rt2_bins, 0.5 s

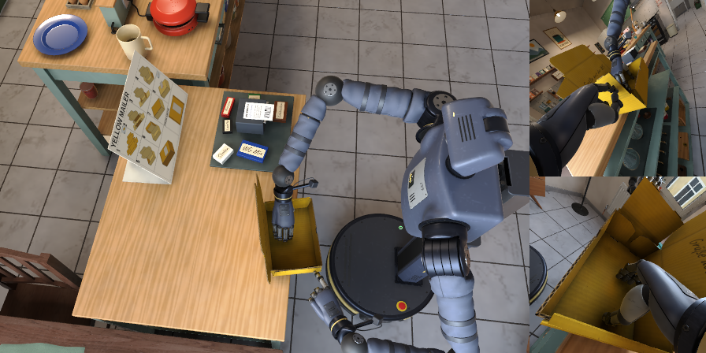R 487 70 876, 1 1 -100, -15 99 1, 76, tips 16 0 124, 21 91 125, 4 92 125, -13 92 122, -28 93 108. L 359 302 941, 26 -37 -89, -51 73 -45, 0, tips 33 -78 95, 28 -110 121, 5 -40 64, -10 -37 59, -22 -37 55. Base. Camera 472 551 2304, 8 -42 -90, -99 -13 -3

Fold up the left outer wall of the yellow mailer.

0 128 128 128 128 128 128 61 128 128 128 128 128 128 128 128 128 128 128 128 128 128 128 144 98 129 151 143 111 255 128 128 128 129 127 128 128 128 128 128 128 128 128 128 128 128 128 128
